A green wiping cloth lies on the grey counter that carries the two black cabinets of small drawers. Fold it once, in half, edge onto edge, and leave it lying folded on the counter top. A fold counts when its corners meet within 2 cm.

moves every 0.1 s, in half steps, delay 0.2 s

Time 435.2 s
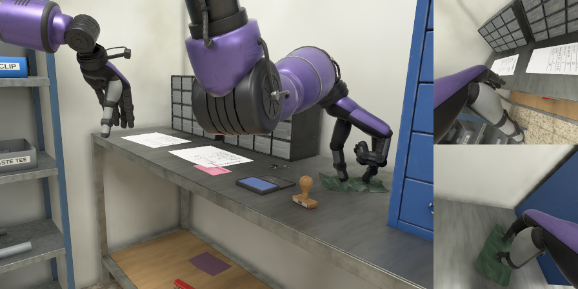C513 R605579486498600499600502491020t526549718i531614719m507576630r483570616l463569604e509515380 L414554542500600500488500401168t526519716i537318718m507317719r478316713l451319680e291456479

Rt501506499i497498499m502500495r500501495l501500496
R501500496t501507499i498496499m502499494r500500495l501501495
R501502496t500497500i499501500m500500502r500500502l500500501
R500504498i498503501m500501504r500500504
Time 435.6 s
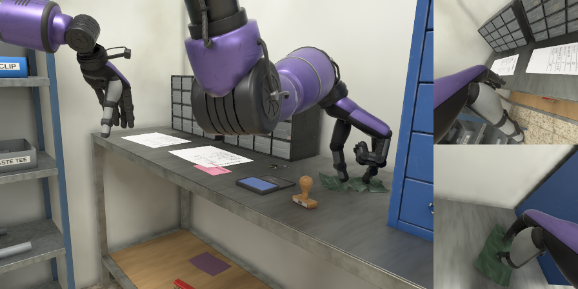C513 R605579486498600499600502491018t526551717i529614719m509576628r483571614l463569603e509515380 L414555542500600500488500401168t526519716i537318718m507317719r478316713l451319680e291456479

R498496498m500501504
Ri498500500m501500502l501500501
Rm501500501
hold
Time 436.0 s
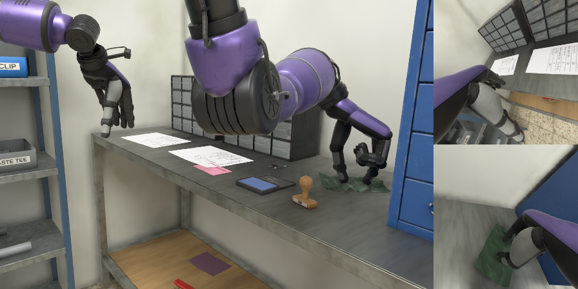C513 R605580486498600499600502491021t526549717i528616720m510576629r483571615l462569604e509515380 L414555542500600500488500401168t526519716i537318718m507317719r478316713l451319680e291456479

hold
R500500498m499500500
R500502498
R501504496i501500500
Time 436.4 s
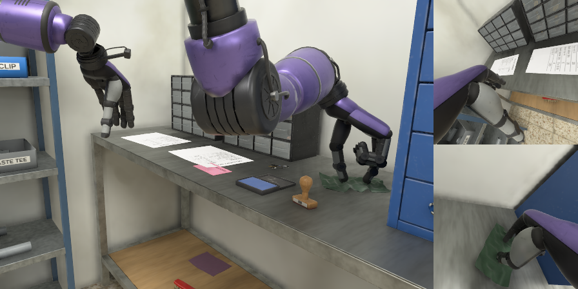C513 R605579486498600499600502491021t526548717i527616719m511576630r483571616l463569604e509515380 L414555542500600500488500401168t526519716i537318718m507317719r478316713l451319680e291456479

R499506496
R498506498
R498508498i499500500
L498498498
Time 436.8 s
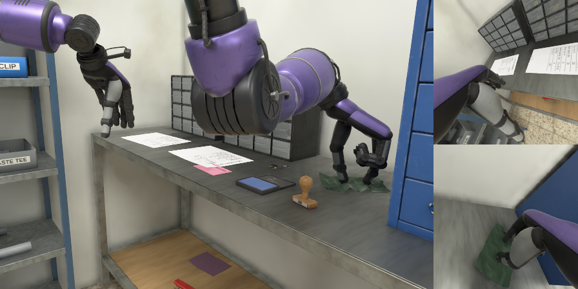C513 R605580486498600500600501491021t526548717i528615719m510576630r483571616l463569604e509515380 L414554542500600500488500401168t526519716i537318718m507317719r478316713l451319680e291456479

Ri498501500
R496508497i497501500m501500500
R496510497
Ri498502501
